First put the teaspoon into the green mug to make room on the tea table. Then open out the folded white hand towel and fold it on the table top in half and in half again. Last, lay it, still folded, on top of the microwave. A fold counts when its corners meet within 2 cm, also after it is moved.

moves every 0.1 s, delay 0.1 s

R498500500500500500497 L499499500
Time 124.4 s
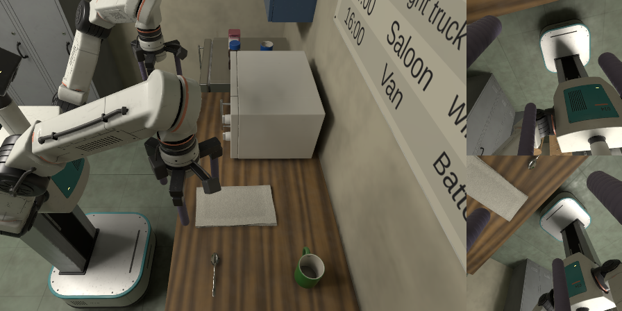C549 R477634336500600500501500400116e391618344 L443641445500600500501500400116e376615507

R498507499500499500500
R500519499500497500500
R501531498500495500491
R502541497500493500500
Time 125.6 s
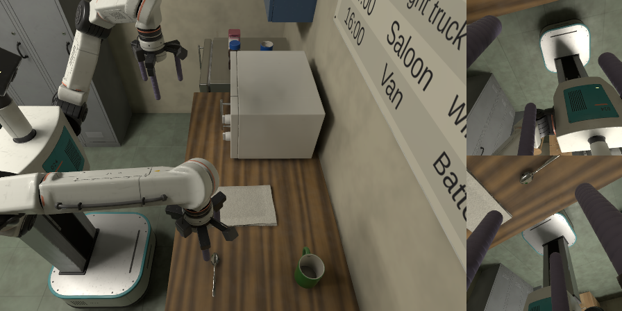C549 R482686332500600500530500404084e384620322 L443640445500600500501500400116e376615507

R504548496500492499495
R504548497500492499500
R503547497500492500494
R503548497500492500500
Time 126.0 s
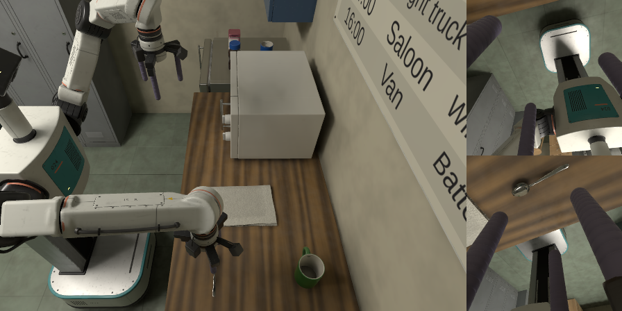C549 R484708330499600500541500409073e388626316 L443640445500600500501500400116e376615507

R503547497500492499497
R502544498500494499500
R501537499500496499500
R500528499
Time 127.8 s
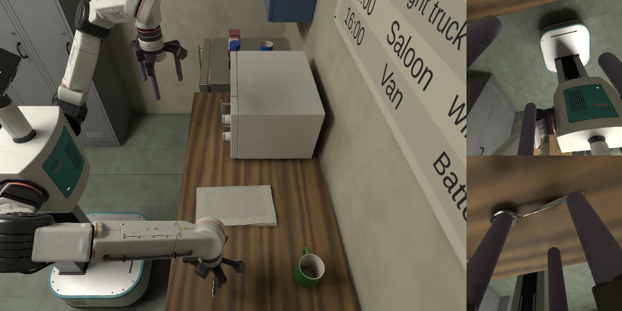C549 R486738330500600500550500413051e396637311 L443640445500600500501500400116e376615507

R500520503500500500480e509510501
R499515502e508508501
R499511501
R499505501
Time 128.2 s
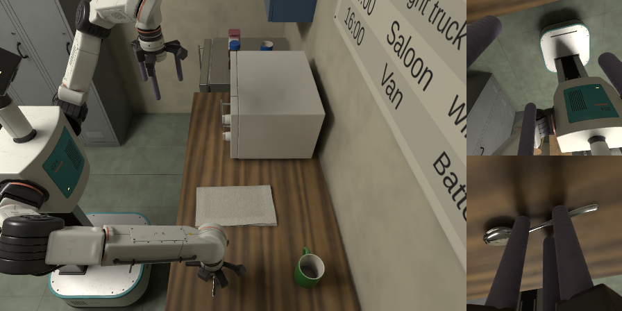C549 R486746331500600500550500413030e399639311 L443640445500600500501500400116e376615507

hold
R498502501500500500490
R498502501500500500490
R499502500500500500495
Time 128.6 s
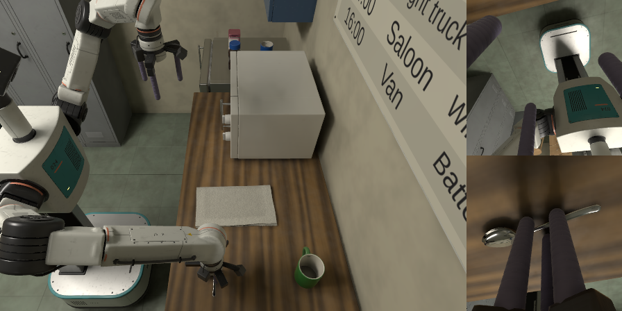C549 R486746331500600500550500413021e399639311 L443640445500600500501500400116e376615507

hold
hold
hold
R499502500500500500491
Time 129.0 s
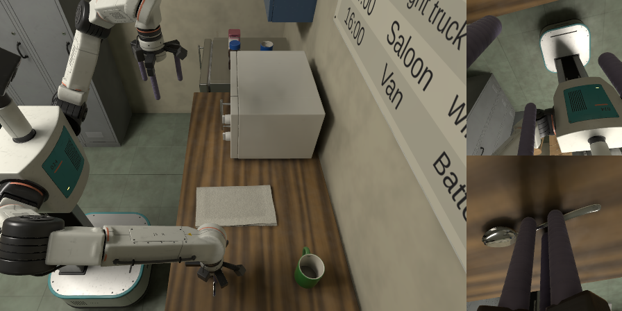C549 R486746331500600500550500413017e399640311 L443640445500600500501500400116e377615507

R499502500500500500491
R499502500500500500493
hold
hold
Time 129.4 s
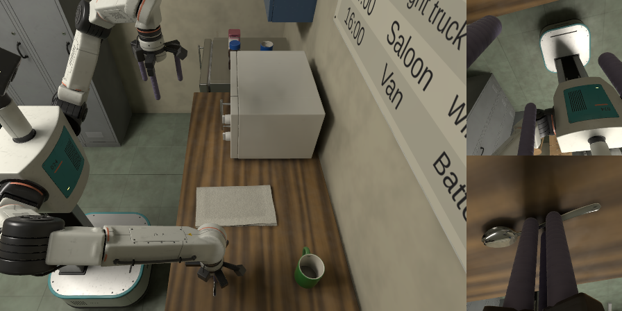C549 R486746331500600500550500413012e399640311 L443641445500600500501500400116e377615507

hold
R499500500 L499498501
R499496500e503497501 L499494501e502496499
R499489500e503490501 L498488500e502489499
R498481501e502484501 L498482500e502483499
R498476501e502481501 L497477501e502480498
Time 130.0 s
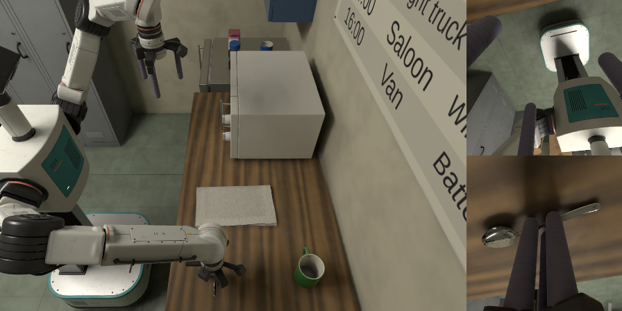C549 R486743331500600500550500413012e399635311 L443637445500600500501500400116e376610506

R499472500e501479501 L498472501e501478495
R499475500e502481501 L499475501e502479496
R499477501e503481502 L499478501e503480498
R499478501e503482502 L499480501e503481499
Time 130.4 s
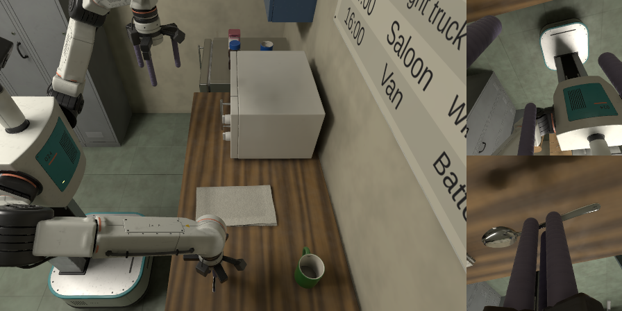C549 R486732331500600500550500413012e398625311 L443626444500600500501500400116e376600505

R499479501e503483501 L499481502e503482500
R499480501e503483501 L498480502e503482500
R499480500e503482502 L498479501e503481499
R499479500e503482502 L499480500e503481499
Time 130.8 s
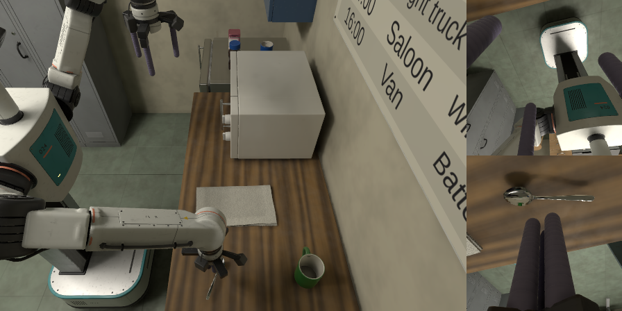C549 R486723331500600500550500413008e398616311 L443617445500600500501500400116e376591506

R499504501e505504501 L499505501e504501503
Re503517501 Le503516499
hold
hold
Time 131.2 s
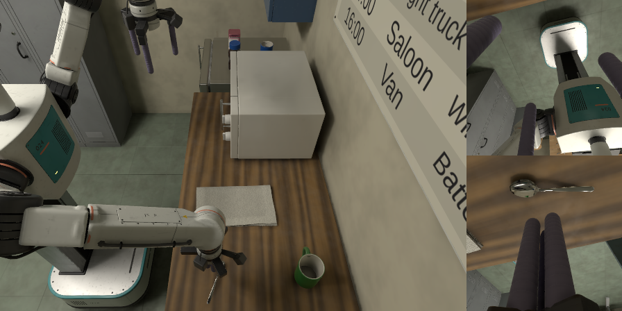C549 R486723331500600500550500413008e398618311 L443618445500600500501500400116e376593506

hold
R497507497500506500506
R499517494500512500519
R500522492500515500500
